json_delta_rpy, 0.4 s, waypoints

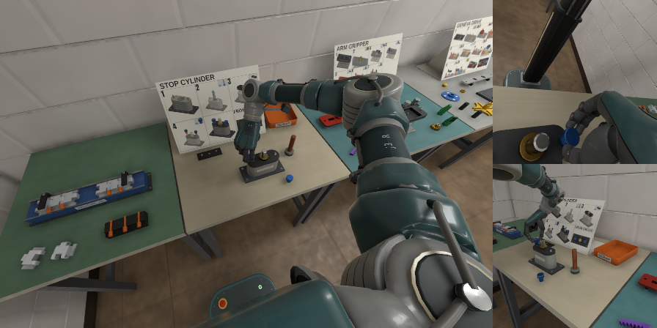R 511 -188 122, -1 0 -100, -80 60 1, 18, tips 14 29 124, 24 63 125, 6 63 125, -10 40 62, -21 40 56. Base. Head -20 55. Camera 123 -29 671, 54 -20 -82, -34 -94 0

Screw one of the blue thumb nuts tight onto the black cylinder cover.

{"arm": {"position": {"x": 0.0, "y": -0.8, "z": -0.7}, "rotation": {"roll": -0.3, "pitch": -0.3, "yaw": -51.4}, "grip": 0.04, "thumb": {"thumb_x": 3.1, "thumb_y": 15.5, "thumb_z": -4.2}, "index": {"index_x": -1.6, "index_y": -8.9, "index_z": -2.7}, "middle": {"middle_x": 0.2, "middle_y": -6.0, "middle_z": -2.2}, "ring": {"ring_x": 0.0, "ring_y": 0.5, "ring_z": -3.4}, "little": {"little_x": -0.1, "little_y": 1.0, "little_z": -3.0}}, "base": {"forward": -0.1, "left": -0.1, "turn_left": 0.0}}
